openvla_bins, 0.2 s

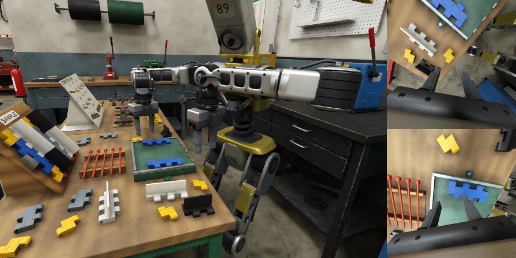R -203 8 891, -2 94 34, 75 -21 63, 51. L 36 53 645, -2 94 34, 74 -22 63, 51. Base. Camera 412, 2 -94 -34

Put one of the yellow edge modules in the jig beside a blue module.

121 124 139 128 120 125 117 126 136 131 128 152 136 118 128 128 128
